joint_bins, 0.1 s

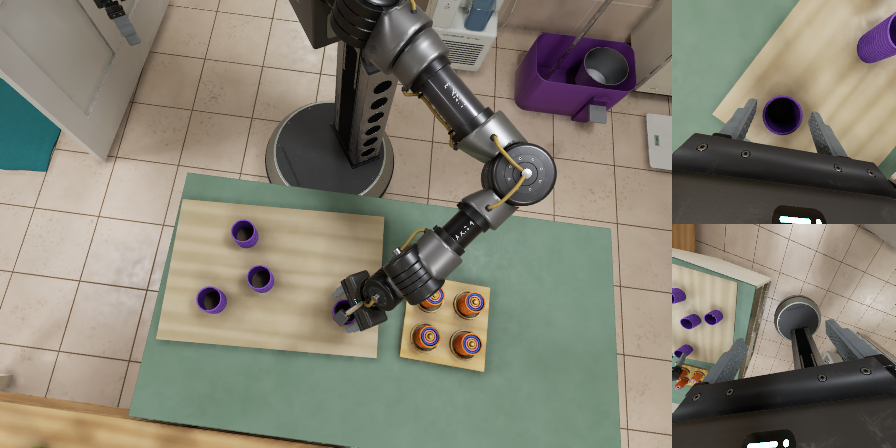R joints 135 -9 -108 86 -67 46 -173, 453 59 428, 0 0 -100, 0 -100 0, 110. L joints 108 113 -125 99 -50 -3 -108, 279 681 86, 39 -2 -92, -4 -100 0, 73. Torso joints 874. Camera 363 748 1101, -14 -25 -96, -91 41 3

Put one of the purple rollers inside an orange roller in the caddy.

127 128 128 129 128 127 129 255 137 128 114 124 133 127 124 169 130
